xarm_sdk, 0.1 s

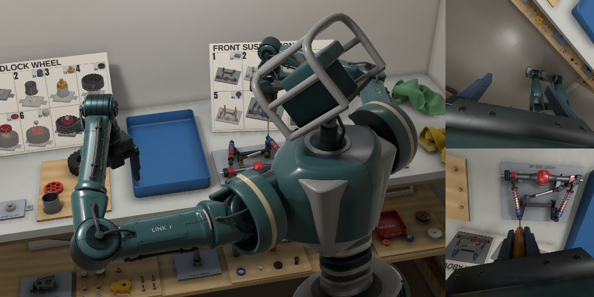R 532 -274 157, 0 1 -100, 20 98 1, 20. L 339 372 308, 0 0 -100, 0 -100 0, 110. Base. Camera -733 849 1213, 65 -49 -58, -61 -79 -3
right.set_servo_cartesian([531.9, -274.5, 156.9, 179.6, -0.1, 168.4])
right.set_gripper_position(153)
left.set_servo_cartesian([338.7, 372.0, 308.4, 179.9, -0.1, 0.1])
left.set_gripper_position(850)
base.move(0.0, 0.0, 0.0)

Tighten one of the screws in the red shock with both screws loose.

right.set_servo_cartesian([531.8, -274.2, 155.9, 180.0, 0.1, 139.9])
right.set_gripper_position(116)
left.set_servo_cartesian([338.9, 371.8, 308.2, 180.0, 0.0, 0.1])
base.move(-0.1, -0.2, 0.0)
